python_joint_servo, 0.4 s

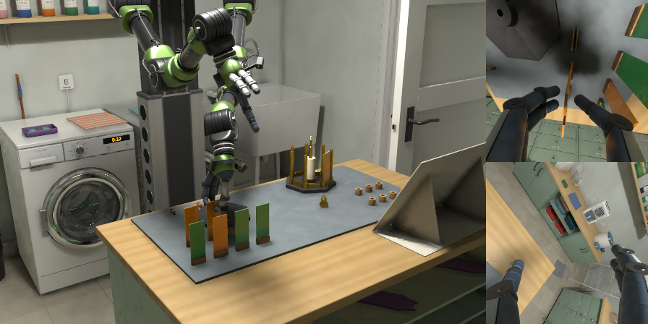R joints 2 51 74 15 -107 23, 845 -226 1293, 80 -4 -59, 53 -42 74, 126, tips 0 -75 146, 12 74 147, -12 74 147. L joints -38 44 37 -15 -46 -130, 623 -220 973, -10 -26 -96, 100 -2 -9, 22, tips 0 20 146, 12 -19 147, -12 -19 146. Torso joints 787. Base. Camera 1845 -883 1573, -80 50 -32, 54 84 -2
right.servo_j([0.039, 0.882, 1.286, 0.263, -1.874, 0.402])
right.gripper.move(0.126)
right.move_thumb(0.000, -0.075, 0.146)
right.move_index(0.012, 0.074, 0.147)
right.move_middle(-0.012, 0.074, 0.147)
left.servo_j([-0.661, 0.767, 0.653, -0.258, -0.808, -2.272])
left.gripper.move(0.022)
left.move_thumb(0.000, 0.020, 0.146)
left.move_index(0.012, -0.019, 0.147)
left.move_middle(-0.012, -0.019, 0.146)
torso.move(0.787)
base.move(0.000, 0.000, 0.000)

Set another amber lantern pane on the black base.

right.servo_j([0.039, 0.882, 1.286, 0.261, -1.874, 0.402])
left.servo_j([-0.658, 0.763, 0.662, -0.255, -0.813, -2.276])
left.gripper.move(0.019)
left.move_thumb(0.000, 0.017, 0.146)
left.move_index(0.012, -0.016, 0.146)
left.move_middle(-0.012, -0.017, 0.146)
